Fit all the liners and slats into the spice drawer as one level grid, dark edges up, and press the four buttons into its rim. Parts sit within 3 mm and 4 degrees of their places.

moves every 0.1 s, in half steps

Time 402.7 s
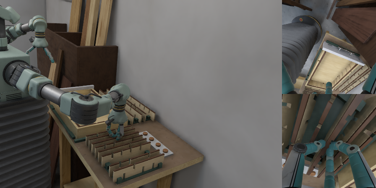C522 R487663513500600500444500583005t500483646i507505643m497505645e459598448 L345612643500600500499500600142t500609627i595445629m405445629e283579662

R497494500
R497490497
R499486499
R499484499
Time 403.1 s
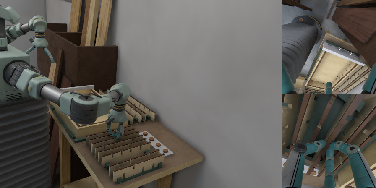C522 R486662513500600500444500583005t500483646i507505643m497505645e459598448 L345612643500600500499500600142t500609627i595445629m405445629e283579662

R497482500
R497482500
R496480499
R499482499
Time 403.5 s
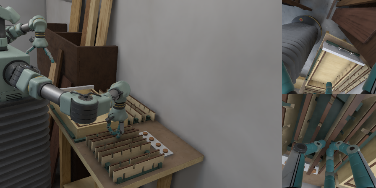C522 R486660513500600500444500583005t500483646i507505643m497505645e459597448 L345612643500600500499500600142t500609627i595445629m405445629e283579662

R499482499
R500482500
R497482500
R499486499
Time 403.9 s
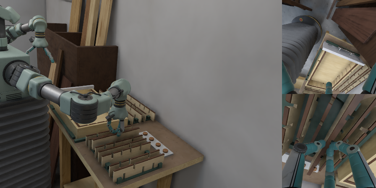C522 R487657513500600500444500583005t500483646i507505643m497505645e459597448 L345612643500600500499500600142t500609627i595445629m405445629e283579662

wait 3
R497496500
hold
R497490500
R499478499
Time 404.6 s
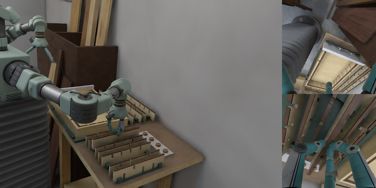C522 R487656513500600500444500583005t500483646i507505643m497505645e459597448 L345612643500600500499500600142t500609627i595445629m405445629e283579662

R500462500
R500444503
R497428506501498499500
R493416510501494499500
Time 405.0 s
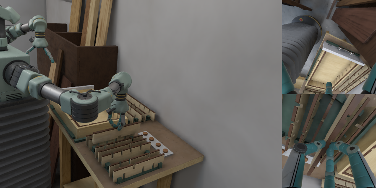C522 R487647513500600500444500583005t500483646i507505643m497505645e459596449 L345612643500600500499500600142t500609627i595445629m405445629e283579662

R483424517500484500500
R473448533499472499500
R465474544499464499500
R462490550499460499500e523502540
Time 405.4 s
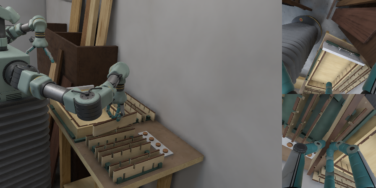C522 R483639519501600500431500573005t500483646i507505643m497505645e462595452 L345612643500600500499500600142t500609627i595445629m405445629e283579662

R459496552500458500500
R458496554500456500500
R456498552500456500500
R458496551500456500500
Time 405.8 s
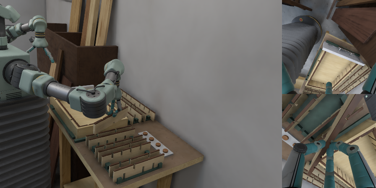C522 R476639528501600500415501553005t500483646i507505643m497505645e465596459 L345612643500600500499500600142t500609627i595445629m405445629e283579662

R461494548500458500500
R459492547500458500500
R459492547500458500500
R461494551500458500500
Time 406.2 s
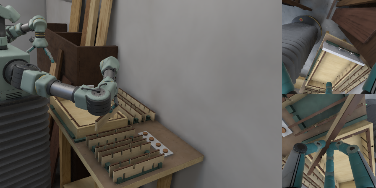C522 R471638535501600500406501533005t500483646i507505643m497505645e469597467 L345612643500600500499500600142t500609627i595445629m405445629e283579662

R461496554500458500500
R462494555500458500500
R462494552500456500500
R466494551500456500500
